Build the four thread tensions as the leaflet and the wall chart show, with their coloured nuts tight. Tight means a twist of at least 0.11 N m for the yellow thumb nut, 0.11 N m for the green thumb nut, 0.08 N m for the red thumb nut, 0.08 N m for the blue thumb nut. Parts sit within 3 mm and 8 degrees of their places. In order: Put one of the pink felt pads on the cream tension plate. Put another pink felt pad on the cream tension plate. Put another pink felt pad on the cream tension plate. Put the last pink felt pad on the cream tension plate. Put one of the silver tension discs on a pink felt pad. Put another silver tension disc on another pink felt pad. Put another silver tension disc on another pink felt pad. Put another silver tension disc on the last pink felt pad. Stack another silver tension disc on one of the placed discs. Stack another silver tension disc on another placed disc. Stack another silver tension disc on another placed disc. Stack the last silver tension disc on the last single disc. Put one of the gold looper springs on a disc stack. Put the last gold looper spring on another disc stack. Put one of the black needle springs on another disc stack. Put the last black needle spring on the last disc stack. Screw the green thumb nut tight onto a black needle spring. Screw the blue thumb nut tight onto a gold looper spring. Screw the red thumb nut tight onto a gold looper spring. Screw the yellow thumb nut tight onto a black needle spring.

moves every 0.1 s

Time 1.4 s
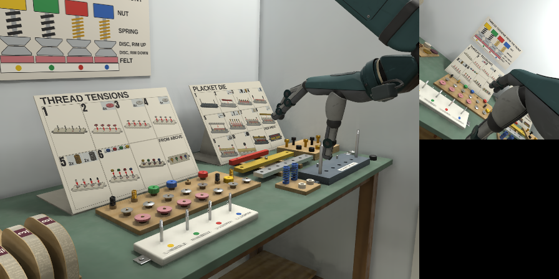C512 R541529410466588532441453566096t515488623i521606624m504606625e535433422

hold
Rm500498500
Ri498500500m500481499
Ri496500500m500456485
Ri495500500m501446462
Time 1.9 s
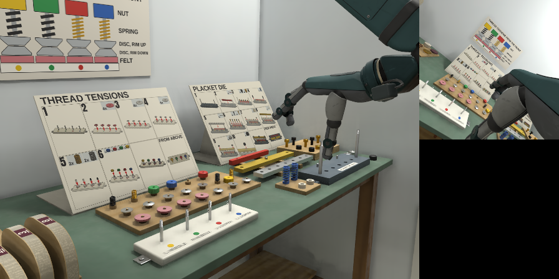C512 R541529410466588532441453566085t515488623i518605624m504571617e535433422

Rm502460457
Ri498500500m502483470
Rm501496488
Rm500499494
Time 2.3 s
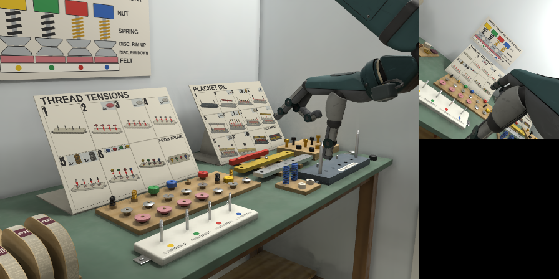C512 R541529410466588532441453566072t515488623i516605624m506544579e535433422

Rt500501500i500499500m500500495
R496503505499501500500t500512501i500489501
R489507514497502499500t500513501i500487501
R482513524495502497500t500514501i500485501
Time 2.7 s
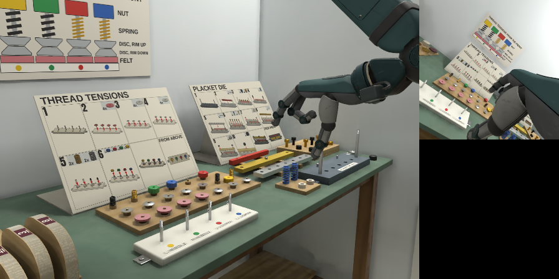C512 R538531413467590530442456569054t515499624i516593625m506544574e535430422

R476518533493503497500t500513500i500486500
R472520538492504497500t500513500i500487500
R470519540491504496500t500512500i500490500
R469519540491503496500t500506500
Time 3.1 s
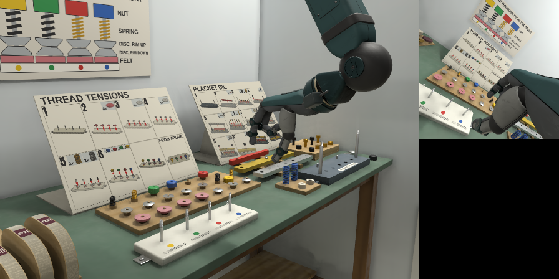C512 R526540430473594520444467576031t515514624i516578625m506544574e536420425

R469519541492503496500t501519497i501482497m500500497
R470521541491504496500t500502500i500499500m500500501
R469523542491504496500t501510498i501491498m500500499
R470525542491504496500t499493501i499508501m500500501
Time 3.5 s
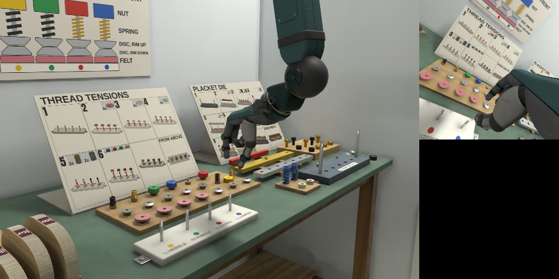C512 R512551447479597509447481583017t516524623i516568624m506544573e537417426

R473525541492504496500
R474523539492503496500m500500501
R475522537492503496500
R477518532494503497500
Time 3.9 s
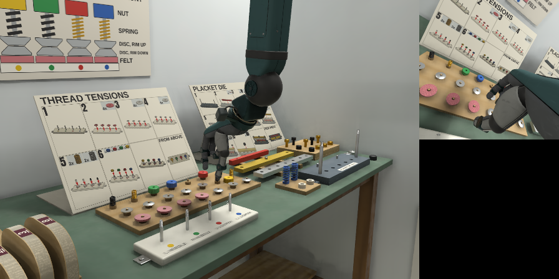C512 R501561463484599498451494587027t515517624i515576625m506544574e538424427

R482513525495502498500
R489508515
R496503506
R500500502500500500500
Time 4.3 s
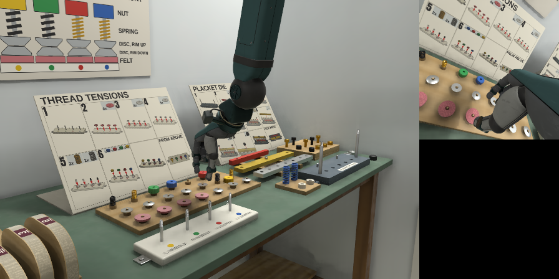C512 R497564468486599495452498588028t515517624i515576625m506544574e539430426

hold
R501500500
R501503500
R500508500e500508500
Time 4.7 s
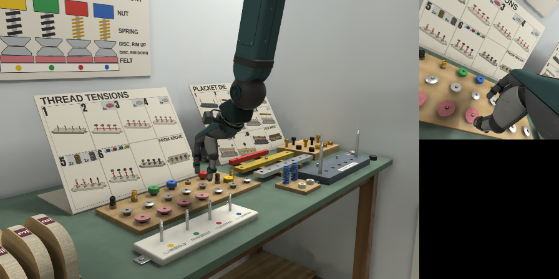C512 R497565469486599495452498588028t515517624i515576625m506544574e539430426

R500513500e500513500
R500513499e499513500
R500507500
hold
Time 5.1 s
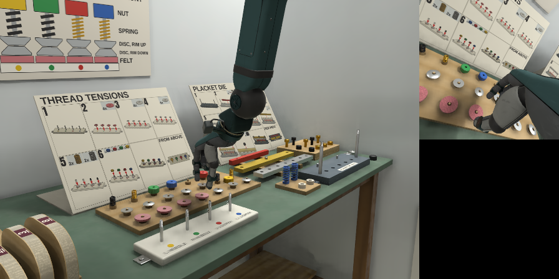C512 R497569469486599495452498588028t515517624i515576625m506544574e539435426

hold
hold
hold
R499507498
R498514497
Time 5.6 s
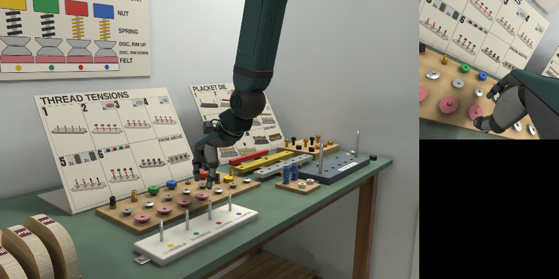C512 R497570468486599495452498588028t515517624i515576625m506544574e539436426

R499517498
R500515500
R501512500
R501509499
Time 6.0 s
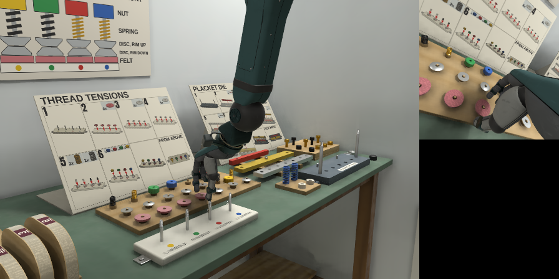C512 R497577468486599495452498588028t515517624i515576625m506544574e540443425

hold
hold
hold
R500500501500501501500
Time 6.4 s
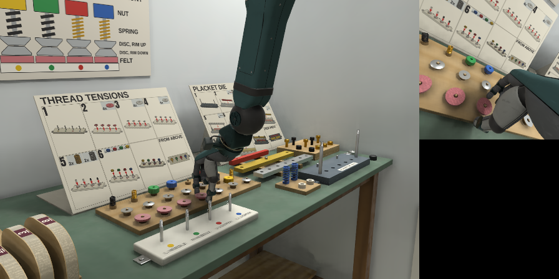C512 R497578468486599495452498588028t515517624i515576625m506544574e540444425

R500499501499502501500
hold
hold
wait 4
Rt500506500i500495500
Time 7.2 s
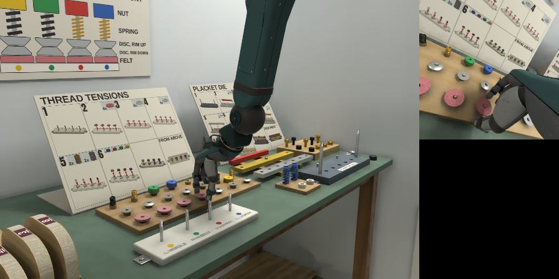C512 R497577468485599494453498588028t515517624i515576625m506544574e540444425

hold
Rt500505500
Rt500504500i500496500
Rt500504500i500496500
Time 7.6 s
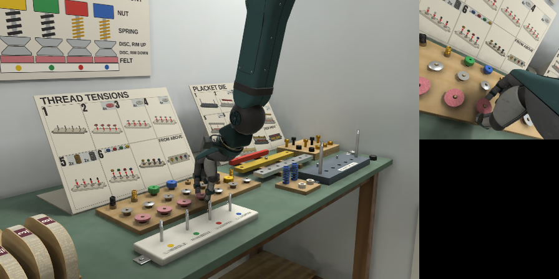C512 R497578468485599494453498588018t515524624i515570625m506544574e540444425

Rt500504500i500496500
Rt500504500i500495500
Rt500503499i500497499
Rt500504499i500495499m500500497
hold
Rt501506499i501494499m500500497
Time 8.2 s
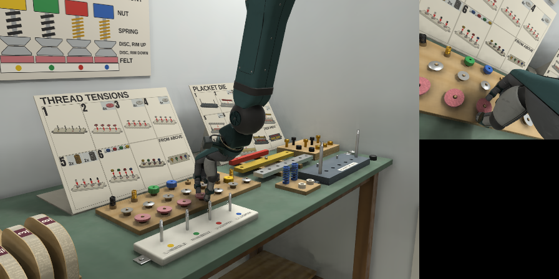C512 R497577468485599494453498588016t515525624i515568625m506544572e540444425

Rm500500497
hold
Rm500500497
hold
R500498500
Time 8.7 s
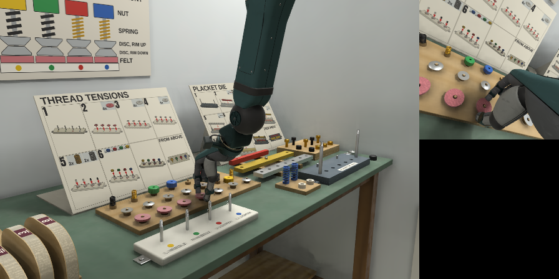C512 R497577468485599494453498588015t515525624i516568625m506544568e540444425

R500495500
R500490500
R500485499
R503480495
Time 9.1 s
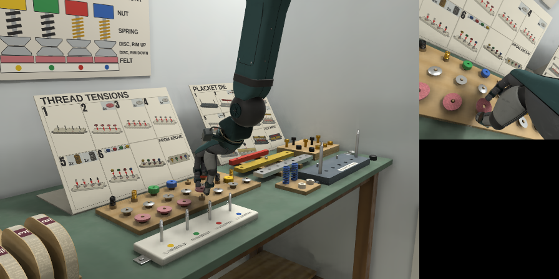C512 R497572468485599494453498588015t515525624i516568625m506544567e539439426

R509478488
R515479479500499499500
R520483471
R523491468500499499500
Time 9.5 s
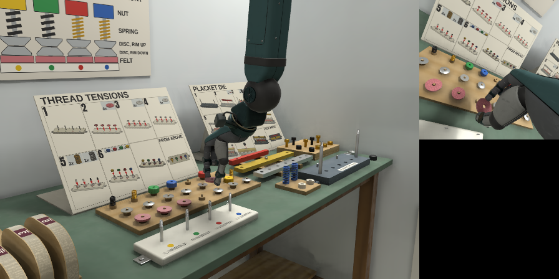C512 R504564458485599494452498588015t515526624i516568625m506544567e538427426

R523500469500499499500
R520505473500499499500
R515506480500499500500
R509504487
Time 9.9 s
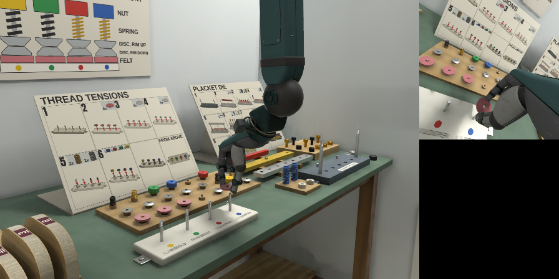C512 R512566448486599495451498587015t515525624i516568625m506544567e538426426

R504502494
hold
hold
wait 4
R501502501
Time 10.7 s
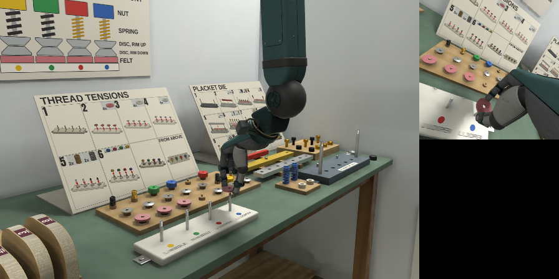C512 R512566447486599494451498587015t515526624i516568625m506544567e537427426

R501503502
R501502502500500500500
hold
hold
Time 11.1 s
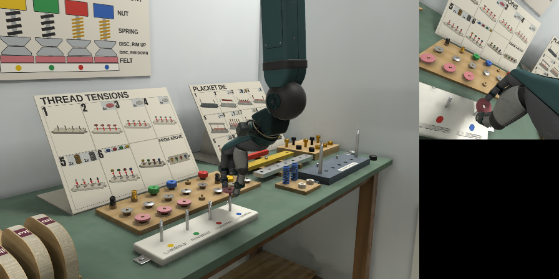C512 R512567447486599494451498587015t515526624i516568625m506544567e538428426

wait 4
R501501499
hold
R500501499
R500501500
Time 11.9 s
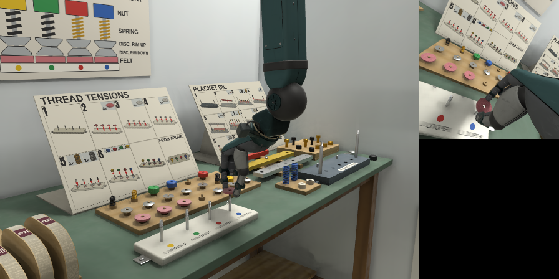C512 R513567447486599494451498587015t515526624i516568625m506544567e538428426

R500502500
R500503500
R500504500
R500506500
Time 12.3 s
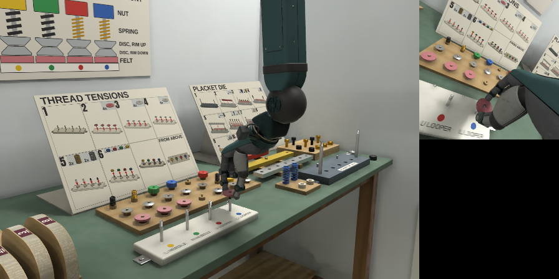C512 R512569447486599494451498587015t515526624i516568625m506544567e538429426

R500509499
R500511499
R501512500
R501512500
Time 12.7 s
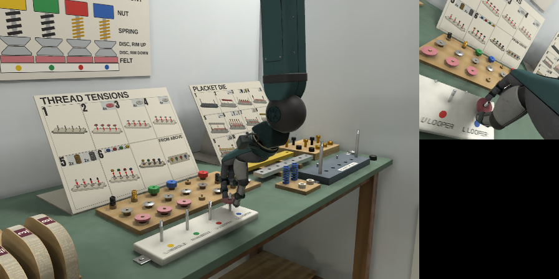C512 R513573447486599494451498587015t515526624i516569625m506544567e538434426

R501512499
R501512498
hold
hold
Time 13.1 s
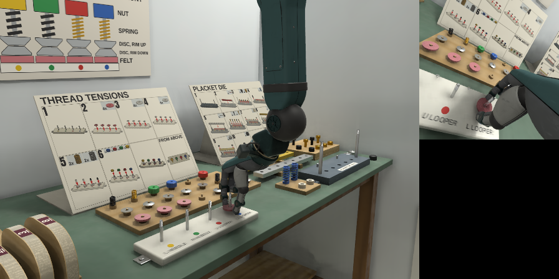C512 R513577447486599494451498587015t515527624i515569626m506544567e538438425

R500501500
hold
Rt500503499i500495499m500500499
Rt500501500i500498500
Rt500499500i500501500m500500501
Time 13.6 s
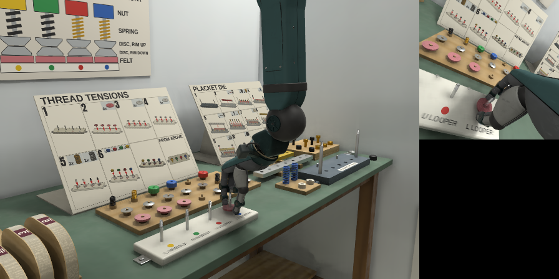C512 R513577447486599494451498587015t515527624i515570626m506544567e538438425

Rt500497500i500503500m500500501
Rt500494500i500505500
Rt500490500i500507499m500500503
Rt500489500i500504499m500500505
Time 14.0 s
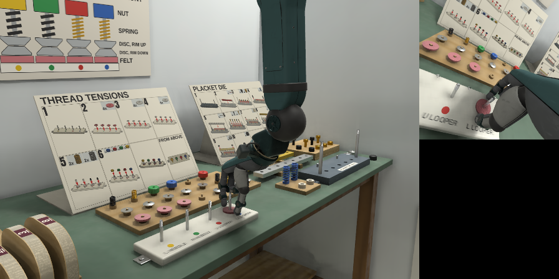C512 R513577447486599494451498587024t515521624i515576625m506544569e538438425

Rt500490500i500501500m500500505
hold
Rm500500502
R501499500t500498501
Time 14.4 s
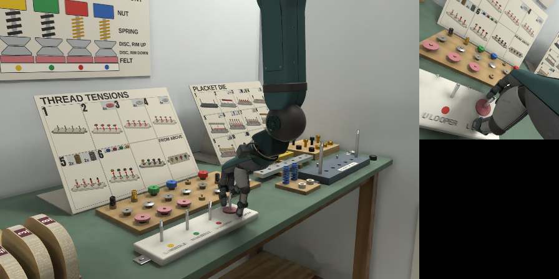C512 R513577447486599494451498587031t515514624i515576625m506543574e538438425

R501489500t500499501
R499478501t500502501
R491470503500499500500t500504500
R481468506500498500500
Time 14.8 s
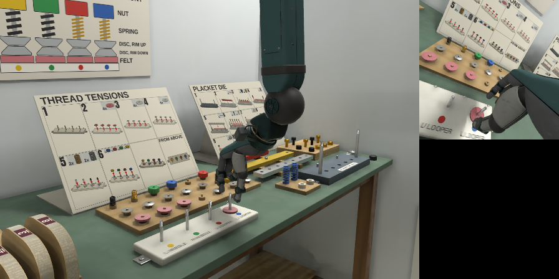C512 R510567448486599494450498587030t515515625i515576626m506543574e537430426

R467478511500496500500
R455492516500495500500
R452504518500495500500t500501500
R457511517500496500500
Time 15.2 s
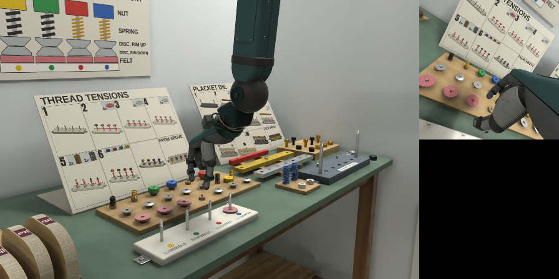C512 R492565455487599493444498583028t515517625i515576626m506543574e533427422

R471517511
R484519506500499500500
R494513502
hold
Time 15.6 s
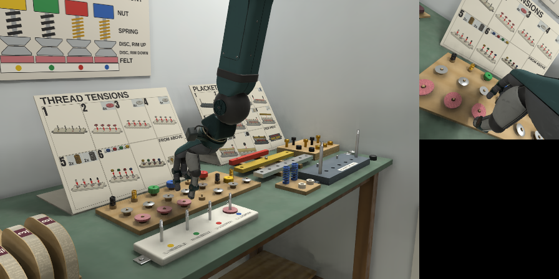C512 R486571457487599492443499582028t515517625i515576626m506543574e532436420

hold
hold
R500506500
R500511499
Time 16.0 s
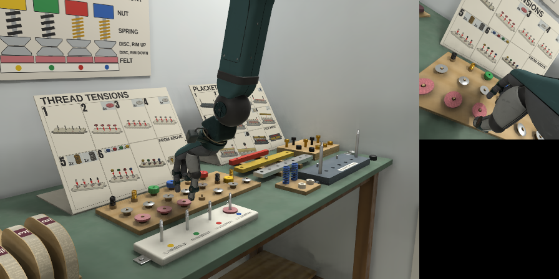C512 R486572457487599493443498582028t515517625i515576626m506543574e533437420

R500512499
R500510500
R500509499
R500507499
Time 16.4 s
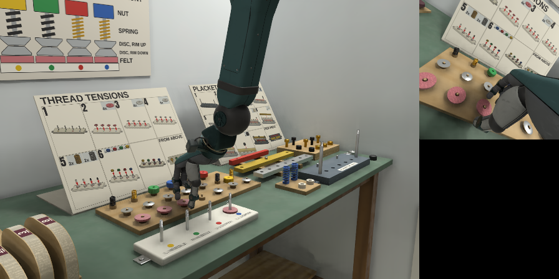C512 R486577457487599493443498582028t515517625i515576626m506543574e533442419

R500504500
hold
hold
hold
R500499500500501501500
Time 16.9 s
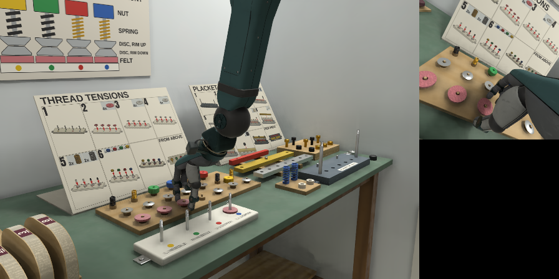C512 R486578457487599493443498582028t515517625i515576626m506543574e533444419

R500499501500502501500
hold
R501500500500501500500
hold
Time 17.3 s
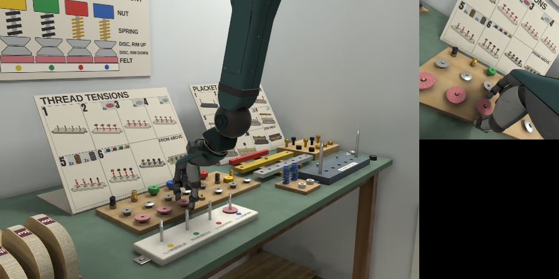C512 R486578457485599492444498583028t515517625i515576626m506543574e533443419

R500500500500500500500
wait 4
R500499500501499499500
R499499500501497498500
hold
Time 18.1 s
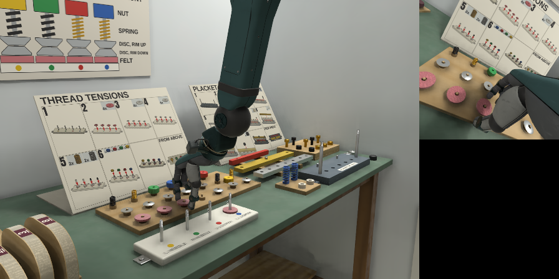C512 R486577457486599493443498582028t515517625i515576626m506543574e533443419

hold
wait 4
Rt500505500i500495500
hold
Rt500505500i500494500
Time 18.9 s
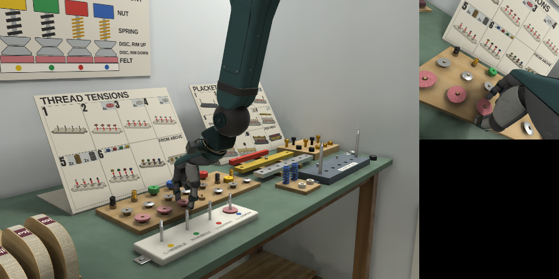C512 R486577457487599493442498582023t515520625i515573626m506543574e533443419

Rt500505500i500494500
Rt500505500i500494500
Rt500505500i500494500
Rt500502499i500497499
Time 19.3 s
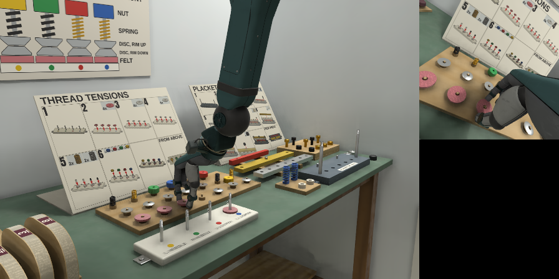C512 R486577457487599493442498582017t515524625i515568626m506543574e533443419

Rt500505498i501494498m500500498
Rm500500497
Rt500507499i500494499m500500497
Ri500494499m500500497
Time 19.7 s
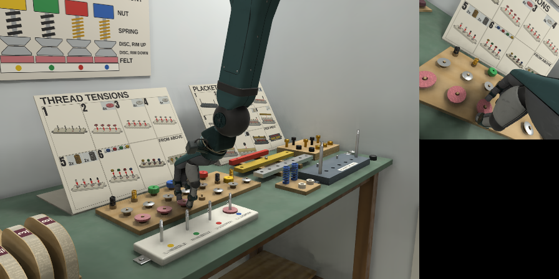C512 R486577457487599493442498582016t515524624i515567625m506544571e533443419

hold
Rm500500497
R501498500
R501495500
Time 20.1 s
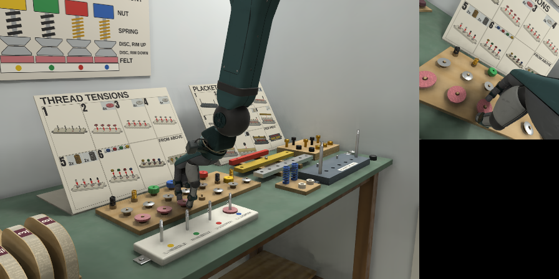C512 R486577457487599493442498582016t515525624i515567626m507544568e533443419

R501490499m500500498
R501485499
R504480495
R509476488
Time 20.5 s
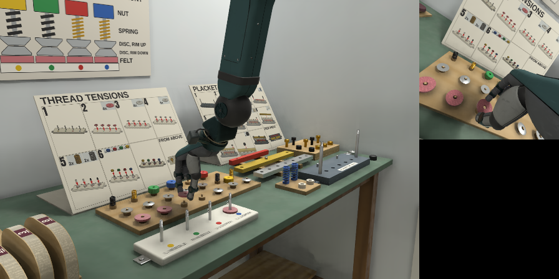C512 R487571456487599493442498582016t515525624i515567626m507544566e532436420

R515479479500499500500
R519486471500498500500
R521494467
R520501468499498500500
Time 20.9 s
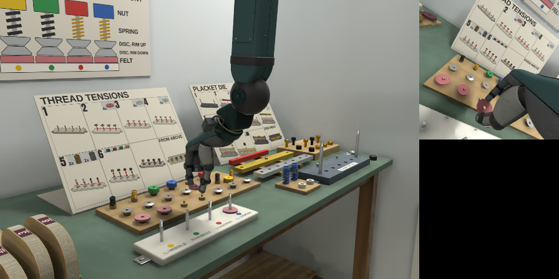C512 R495564445487599493441498580016t515525624i515567626m507544566e530426419

R518505472
R514505478500499500500
R509503486
hold
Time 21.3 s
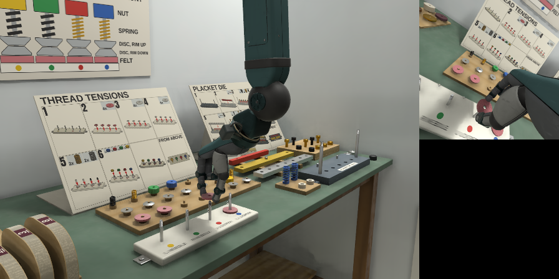C512 R501566435487599493439498579016t515525624i515567626m507544566e529427418

R500501498500500500500
hold
R500500500
hold
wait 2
